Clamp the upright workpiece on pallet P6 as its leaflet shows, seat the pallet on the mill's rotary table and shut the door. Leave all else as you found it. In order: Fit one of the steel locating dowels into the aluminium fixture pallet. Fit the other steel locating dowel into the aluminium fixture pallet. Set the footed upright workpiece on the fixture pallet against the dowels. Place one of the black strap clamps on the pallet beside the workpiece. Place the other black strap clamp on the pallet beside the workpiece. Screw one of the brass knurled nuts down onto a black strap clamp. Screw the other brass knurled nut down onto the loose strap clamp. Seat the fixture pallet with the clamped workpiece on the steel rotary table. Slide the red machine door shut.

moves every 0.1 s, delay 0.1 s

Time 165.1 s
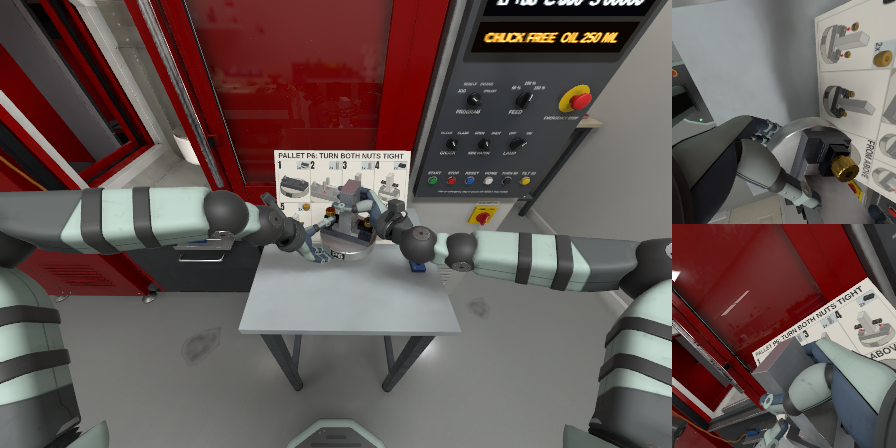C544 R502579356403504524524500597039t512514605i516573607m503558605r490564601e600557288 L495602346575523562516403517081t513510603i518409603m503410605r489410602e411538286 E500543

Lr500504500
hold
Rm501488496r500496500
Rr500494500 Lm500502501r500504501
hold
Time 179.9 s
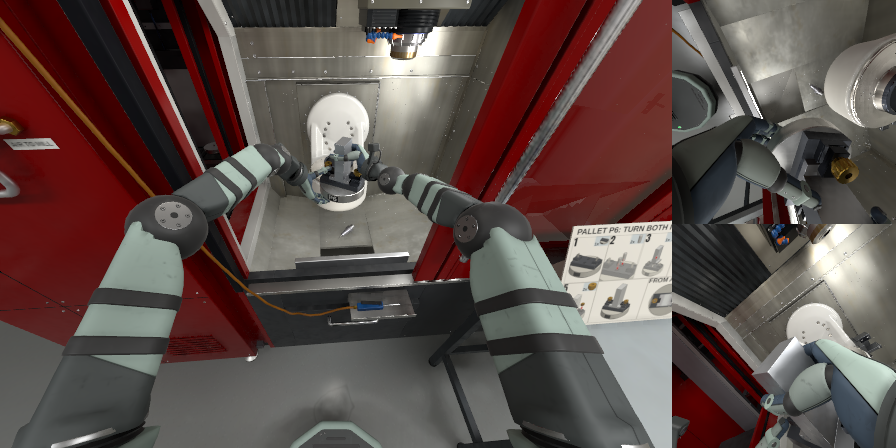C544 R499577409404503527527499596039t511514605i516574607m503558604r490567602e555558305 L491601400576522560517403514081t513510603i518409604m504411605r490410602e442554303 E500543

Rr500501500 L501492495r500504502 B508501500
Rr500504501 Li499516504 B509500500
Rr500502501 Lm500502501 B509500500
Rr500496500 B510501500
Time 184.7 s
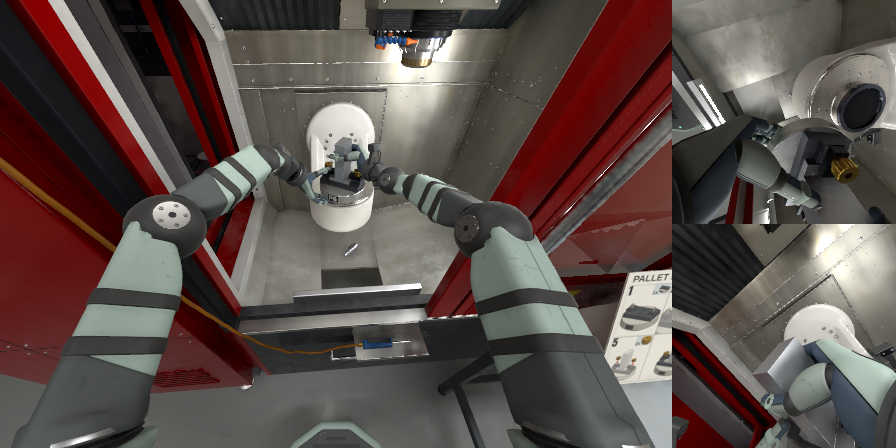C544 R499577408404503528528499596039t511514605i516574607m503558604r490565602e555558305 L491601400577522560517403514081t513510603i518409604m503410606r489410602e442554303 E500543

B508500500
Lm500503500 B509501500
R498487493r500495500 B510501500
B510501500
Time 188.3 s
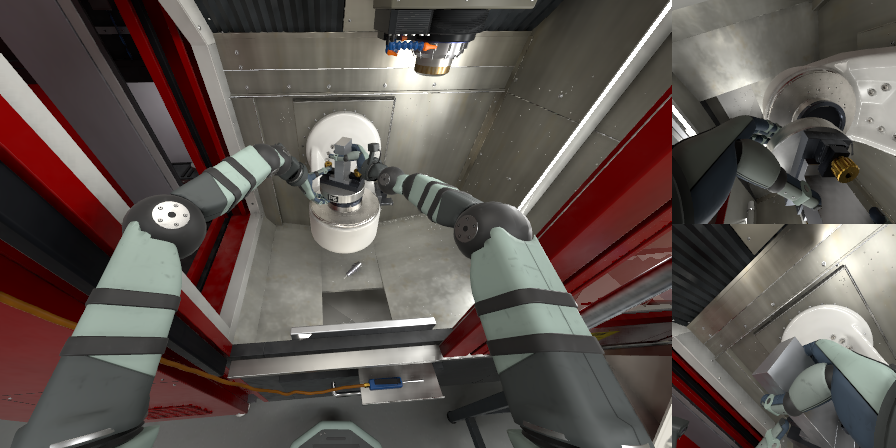C544 R499577408404503527527499596039t511514605i516574607m502558604r490564602e554558304 L491601400577522560517403514081t513510603i518409604m504410605r490410602e442554303 E500543

B506500500
Rt504533493r500499500 B505500500
Rr500493499
B501500500
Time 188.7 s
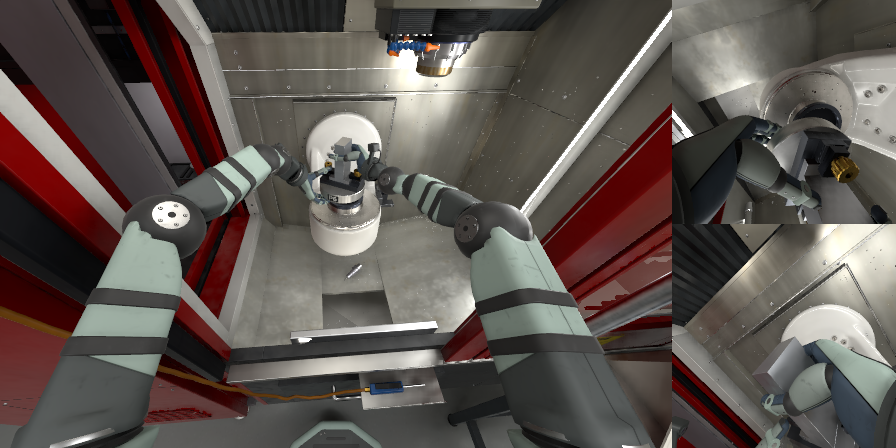C544 R499578408404503527527499596039t511514605i516574607m502558604r489568602e555558304 L491601400577522560517403514081t513510603i518409604m504410605r490410602e442554302 E500543

Rr500501500 B501500500
Rr500504500 Lm499502501r500504501 B502500500
B503501500
Rr500497500 B504501500
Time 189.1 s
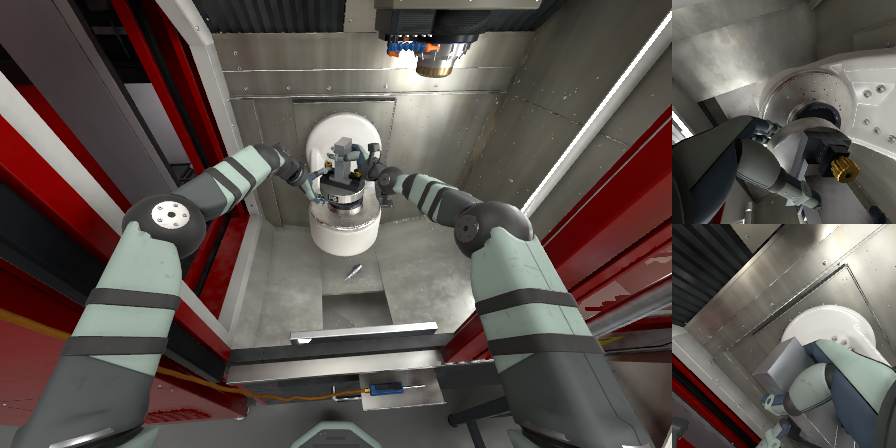C544 R499577408404503527527499596039t510514605i516574607m502558604r489566602e555558305 L491601400577522560517403514081t513510603i518409604m503410605r490410602e442554303 E500543

Rt505533493r501493499 B506501500
B507500500
Rr500502500 B509500500
Rr500504501 L502491495 B509501500
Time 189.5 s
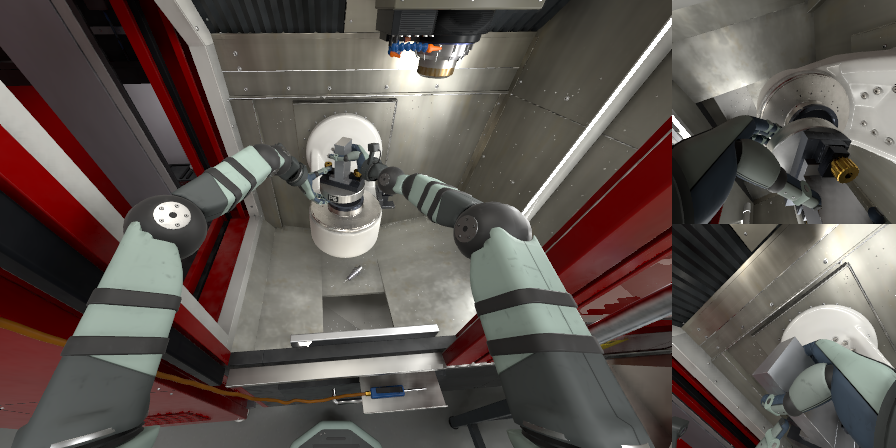C544 R499578408404503527527499596039t510514605i516574607m502558604r490564601e555558304 L491601400577522560517403514081t513510603i518409604m503410606r489410602e442554303 E500543

Lm500503500 B510501500
Rr500496500 B510501500
Rr500493499 B511501500
Lm501502500 B511501500
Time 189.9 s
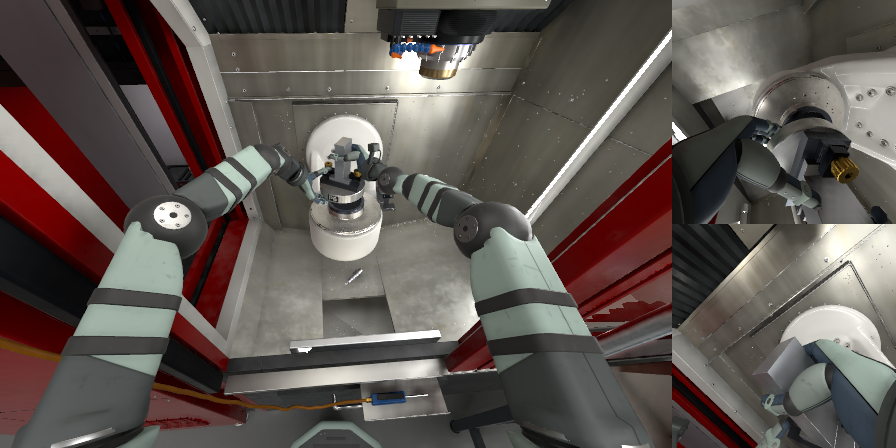C544 R499577408404503527527499596039t510514605i516574607m502558604r490567602e555558304 L491601400577522560517403514081t513510603i518409604m503410605r489410602e442554303 E500543

Rr500503500 B511501500
B510501500
B509500500
Rr500495499 Li499516504 B508500500
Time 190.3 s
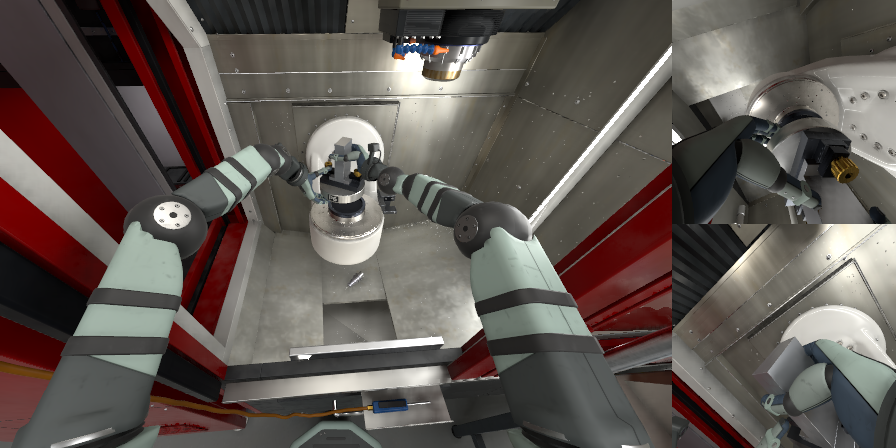C544 R499578408404503527527499596039t510514605i516574607m502558604r490567602e555558304 L491601400577522560517403514081t513510603i518409604m504410605r490410602e442554302 E500543

B507501500
B506501500
Rr500502501 B505500500
hold
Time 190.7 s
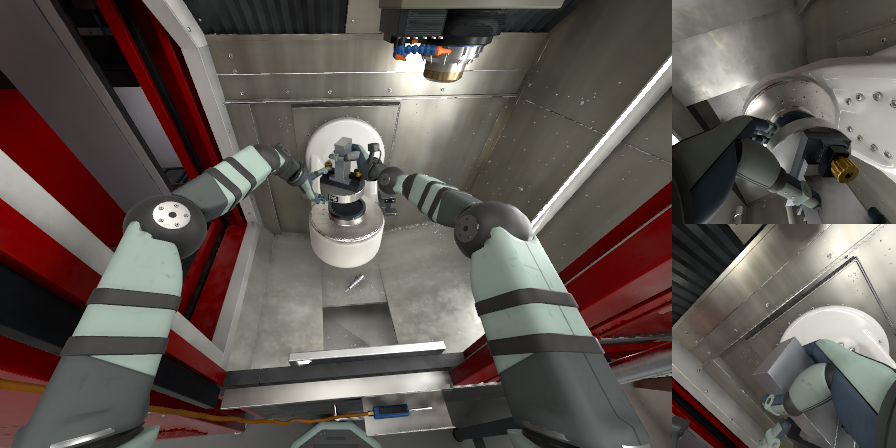C544 R499577408404503527527499596039t510514605i516574607m502558604r490564601e554558304 L491601400577522560517403514081t513510603i518409604m504410605r489410602e442554302 E500543

hold
Rr500498500
Rr500496499
Lm500503501
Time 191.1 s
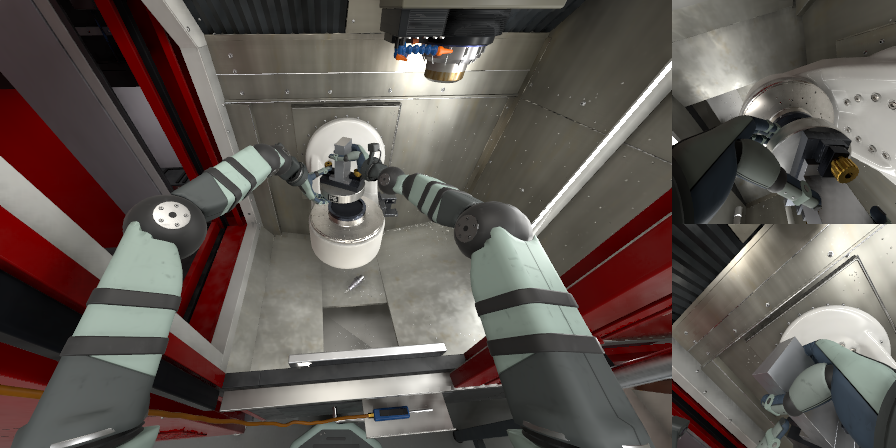C544 R499578408404503527527499596039t510514605i516574607m502558604r490567602e555557304 L491601400577522560517403514081t513510603i518409604m504410605r489410602e442554302 E500543

Rr500501500
L501492495
hold
Rr500498500
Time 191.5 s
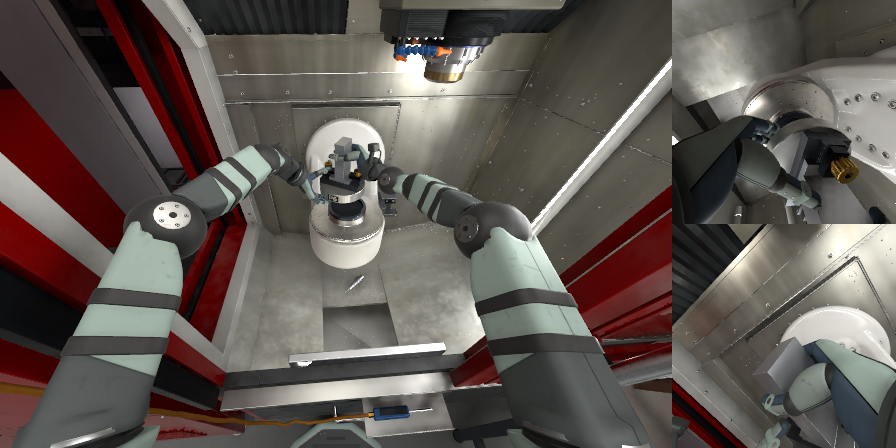C544 R499577408404503527527499596039t510514605i516574607m502558604r490566602e555558304 L491601400577522560517403514081t513510603i518409604m504410605r489410602e442554303 E500543

Rr500496500 Lm500502500
hold
Rr500501500
R500495493500500500500r500503500 L499497493500500500500
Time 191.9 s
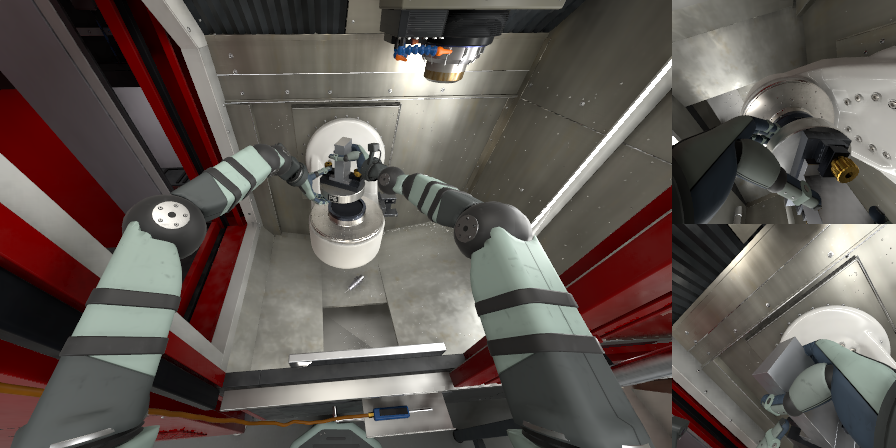C544 R499577408404503527527499596039t510514605i516574607m502558604r489565602e555558304 L491601400577522560517403514081t513510603i518409604m503410605r489410602e442554303 E500543

L500498494
R500495494r500497500 L501498495
R500491494r500493499 L504496496
R502495493 L505499494m500503500
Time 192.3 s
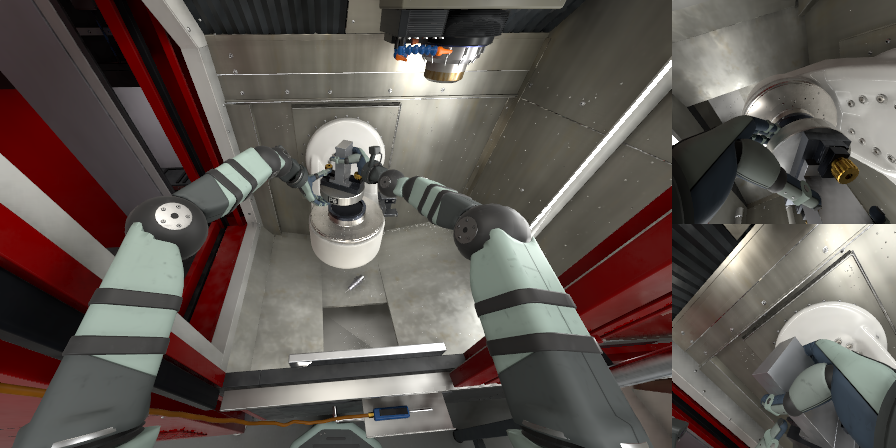C544 R500580408404502528528501596039t511514605i516574607m503558604r489566602e555559304 L491603400576523560518403515081t513510603i518410604m503410605r489410602e442555303 E500543

R503497493r500503500 L506501494
R504499493 L507504495
R505502494 L508507496
R506503494r500494499 L508507496
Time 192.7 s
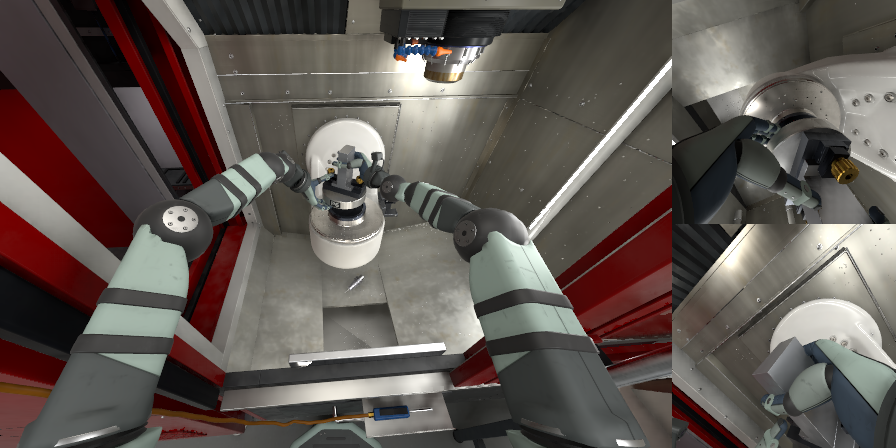C544 R502584409404502528528501596039t510514605i516574607m503558604r489567602e556561305 L493607400576523560518403515081t513510603i518410604m503411605r489410602e443557304 E500543

R505502494502500499500 L507506495
R503499494 L506503495502500500500
R500496493r500504501 L504500494m500502501
R498493492 L502498494i500516504
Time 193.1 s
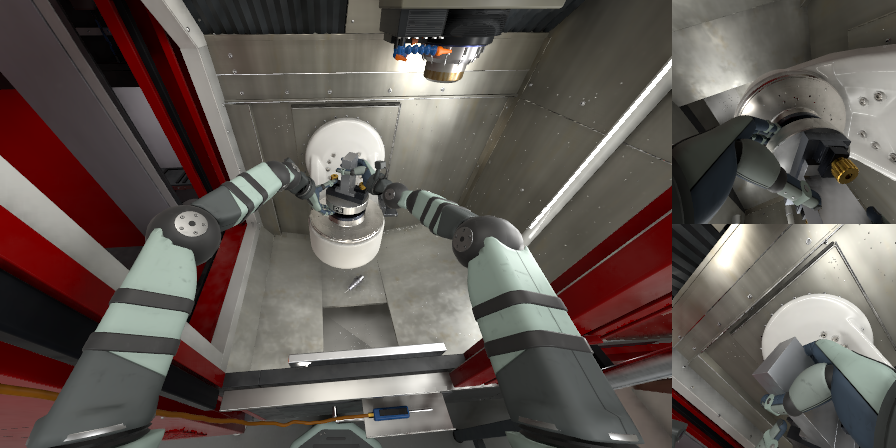C544 R504590409404501528528501596039t511514605i516574607m503558604r489564601e557566306 L495613400576524560518403515081t513510603i517410604m503411605r489410602e444560304 E500543

R497491492 L501496494
R497489493r501494499
hold
hold
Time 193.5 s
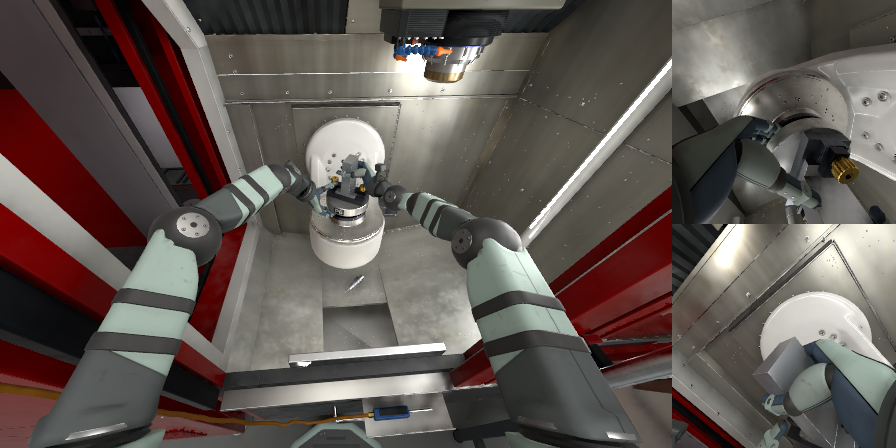C544 R505591409404501528528501596039t510514605i516574607m503558604r490565602e557567306 L496614399576524560518403515081t513510603i518410604m503410606r489410602e444561305 E500543

Rr500504501 Lm500502500
hold
Rr500502500 L500492495
Rr500493499
hold
Rr500497500
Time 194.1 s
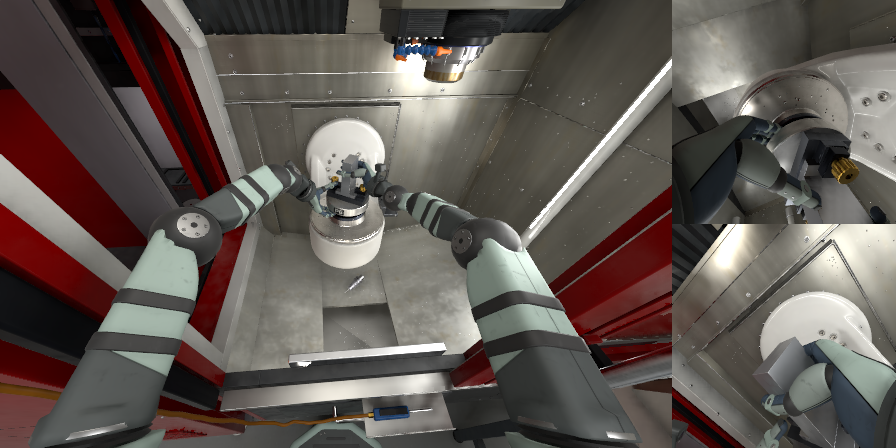C544 R504591409404501528528501596039t510514605i516574607m503558604r490566602e557567306 L495614400576524560518403515081t513510603i518410604m503410605r489410602e444561305 E500543

Rr500504500
R496487494503499497500r500503500 L500491496
R496486494r500499500 L500491496502500498500
R496486494503500496500r500493499
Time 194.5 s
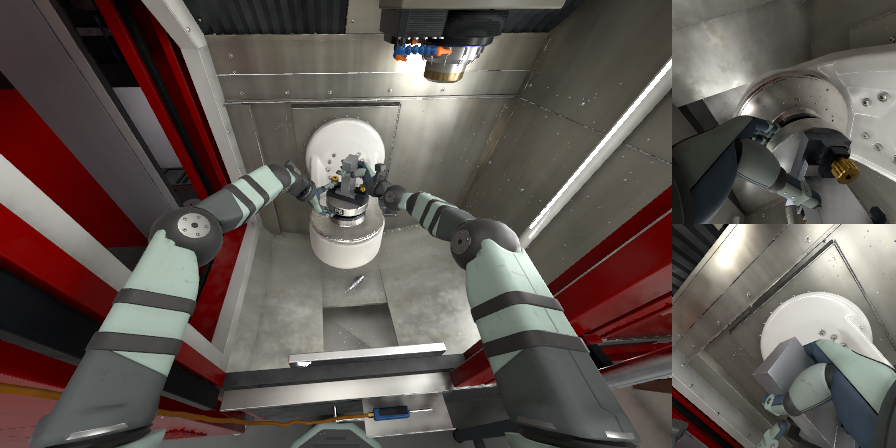C544 R504591409404501527527500596039t511514605i516574607m503558604r490567602e557567306 L495614400576523560518403515081t513510603i518410604m503410605r489410602e444561305 E500543

R496487493 L500493496502500498500
R495488493r500501500 L500494496
R496491493t504533493r500504501 L500495495
R497492494 L500496495
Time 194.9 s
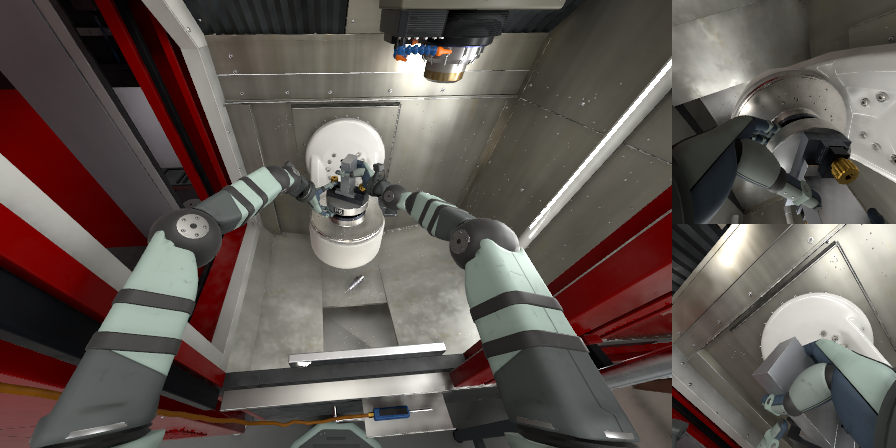C544 R504591409404503528528499596039t510514605i516574607m503558604r490566602e557567306 L495614400576522561516402514081t513510603i518410604m503410605r489410602e444562305 E500543

R498492494r500496499 L501497495
R498492493r500493499 L501496495r501503501
R497492493r500495499 L501497495
R497494494r500503501 L501498495
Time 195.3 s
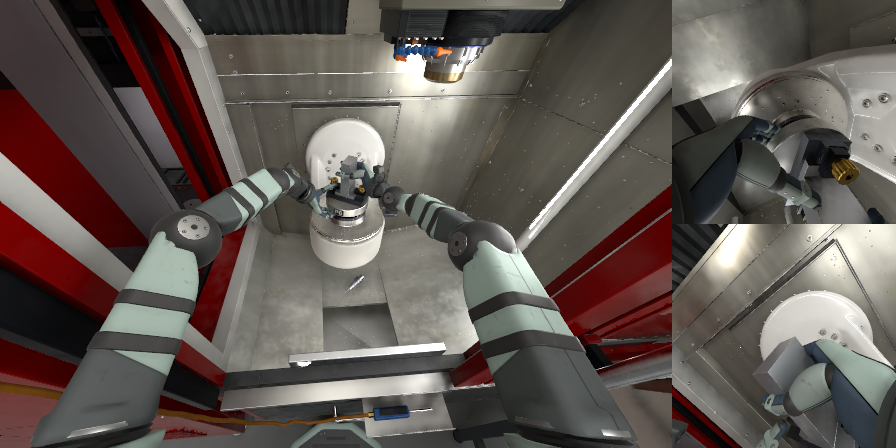C544 R504592409404502528528499596039t510514605i516574607m503558604r490564602e557569306 L495616400576522561516402514081t513510603i518411604m503411605r490410602e444563305 E500543

R496495494 L502499496501501499500
R496495494 L502499496m500499500r500502500
R496496495r500496499 L503500496m501498499
Rr500494499 L503500497m500496499
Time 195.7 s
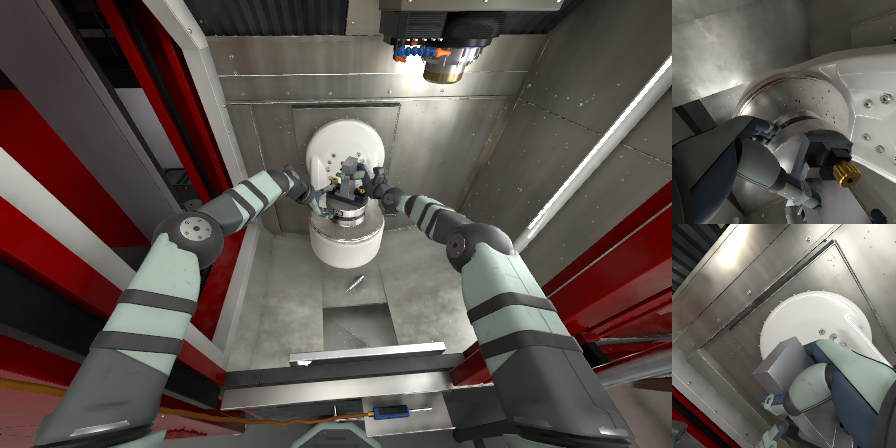C544 R504593410404502528528499596039t511514605i516574607m503558604r490567603e557570308 L495616401577521561516402514081t513510603i518413605m503414606r490412603e444564306 E500543

R496496495 Lr500499500
Rr500503500 Lm500494499
Lm501493499r500498500
Lm501492499
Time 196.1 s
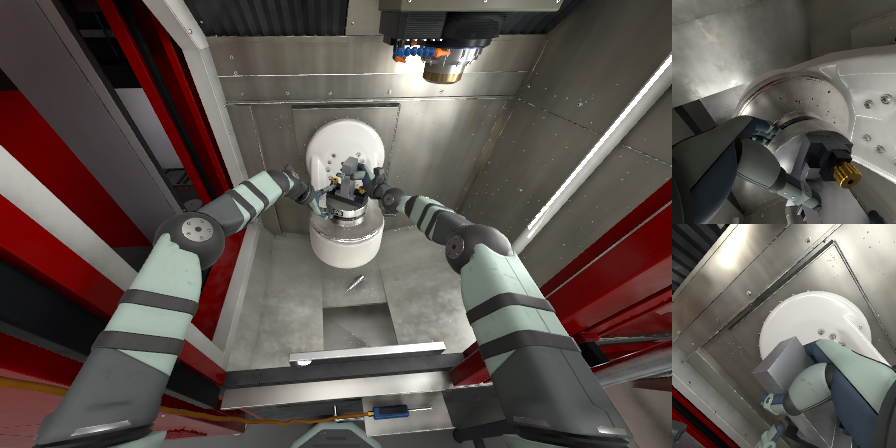C544 R504593410404502528528498596039t512514605i516574607m503558604r490566602e556571308 L495617401577521561516402514081t513510603i518414605m503415606r490413603e444564307 E500543

Rt502533493r500495500 Li499511502r499497499
Lm501491498
Lm501490498r499496499
Rr500503500 L502500496
R495496495 L501500495501501499500m501489498r499496499
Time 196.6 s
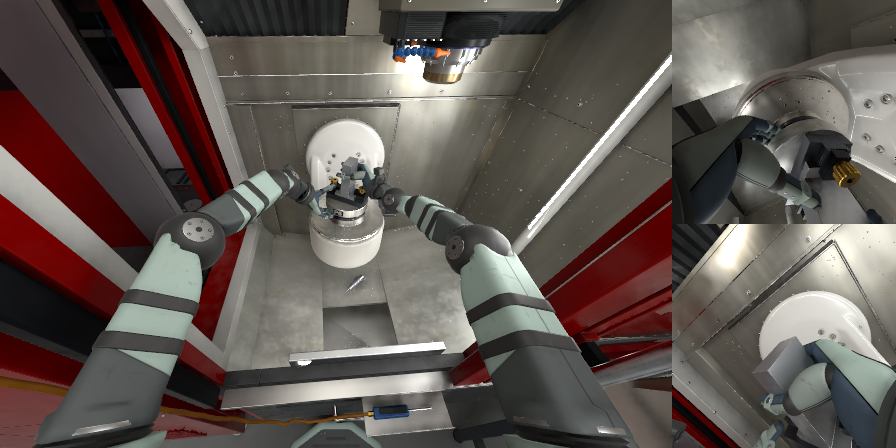C544 R504593410404502528528498596039t512514605i516574607m503558604r489565602e556571308 L495616401577521560516402514081t513510603i518413605m503414606r490412603e444564307 E500543

L500500494501502499500
R495496495t501533493r500495500 L499501494501503499500m501488498r499495499
R495497495 L497501492500503500500m500488497
L495501491500503500500m500487497
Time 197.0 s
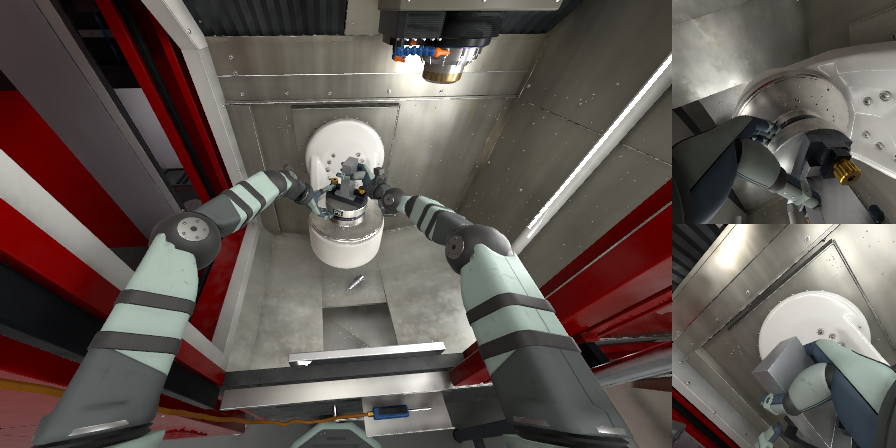C544 R504593410404502528528499596039t512514605i516574607m503558604r489565602e556571308 L494616401579520559516402512081t513510603i518413605m504413606r490412603e442564306 E500543

R495497495r500503500 L493501490500504500500r499494498
R495497494501500497500 L492502489m499486496
R495498494 L491501490499503501500m499485496r500500499
Rt501533493r500496500 L495499493500503501500i499511502m499492498r500503501
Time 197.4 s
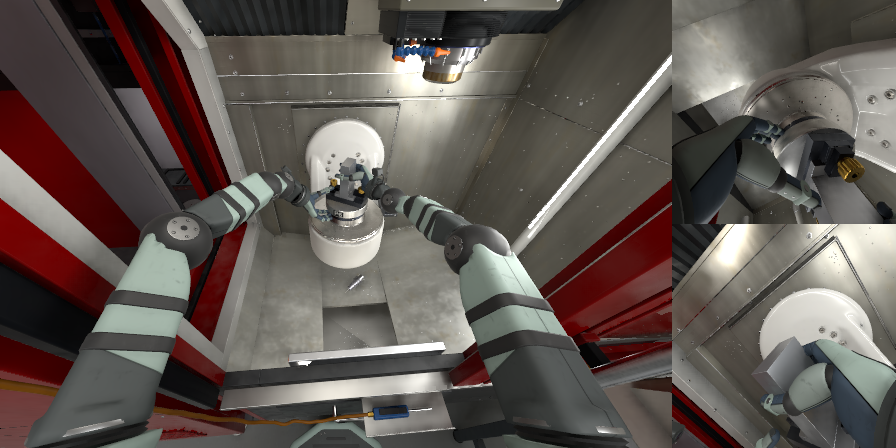C544 R503594410404503528528499596039t511514605i516574607m503558604r489567602e556571308 L493617398581520555516402512081t513510603i517417606m504404604r489406601e440564306 E500543

R500497496r500494499 L498499494m500506502
Rr500496499 L499500494500501500500m500509502
Rr500503500 Li499500500m500508502
Li500495500
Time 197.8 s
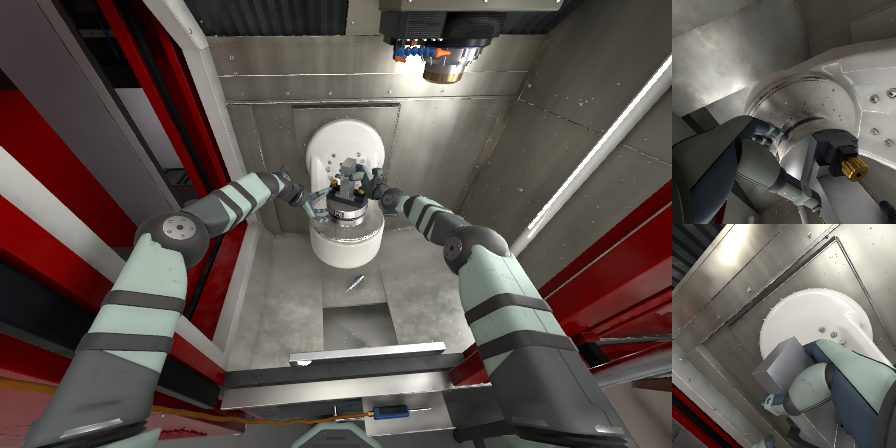C544 R503594410404503527527498596039t511514605i516574607m503558604r489564601e556572308 L492617398582520553517402511081t513510603i517425607m503407605r489409602e438563306 E500543

L499499497i501488498
Rr500495500 Li501488497m500501500
hold
hold
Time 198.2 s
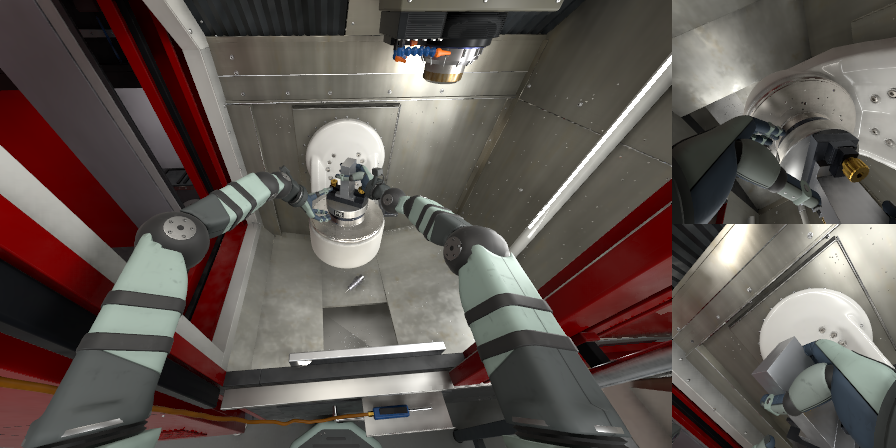C544 R503594410404503527527498596039t511514605i516574607m503558604r489565602e556572308 L492617398582520553517402511081t513510603i517414605m503410605r489409602e439563306 E500543

R501500496t500523496i500487500m501492498r500502500
R502500496t500507500i500496501m500498500r500501500
Rt500499500i500501500m500501500r500501500
R503501496r500501500
